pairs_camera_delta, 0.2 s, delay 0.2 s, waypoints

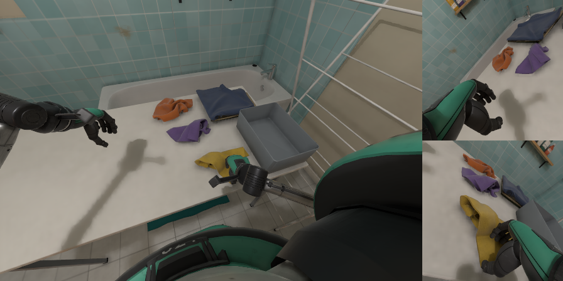R 79 133 590, -3 59 81, -13 -81 58, 52, tips 15 13 124, 21 80 125, 4 80 125, -13 81 122, -28 83 109. L -334 -12 475, -2 62 78, -1 78 -62, 40, tips 15 -19 124, 21 -74 125, 4 -74 125, -13 -75 121, -28 -77 109. Base. Head -20 49. Camera 563, 2 -62 -79

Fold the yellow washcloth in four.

R: position x=+0 y=+3 z=+4 rotation rx=-0.3 ry=+0.2 rz=+0.2 grip=-1 thumb thumb_x=+0 thumb_y=+0 thumb_z=+0 index index_x=+0 index_y=+0 index_z=+0 middle middle_x=+0 middle_y=+1 middle_z=+0 ring ring_x=+0 ring_y=+0 ring_z=+0 little little_x=+0 little_y=+0 little_z=+0 | L: position x=+0 y=-1 z=+0 rotation rx=-0.2 ry=+0.0 rz=-0.1 grip=-1 thumb thumb_x=+0 thumb_y=-1 thumb_z=+0 index index_x=+0 index_y=+0 index_z=+0 middle middle_x=+0 middle_y=+0 middle_z=+0 ring ring_x=+0 ring_y=+0 ring_z=+0 little little_x=+0 little_y=+0 little_z=+0 | base forward=+0 left=+0 turn_left=+0.0 | head pan=-0.7 tilt=-0.2
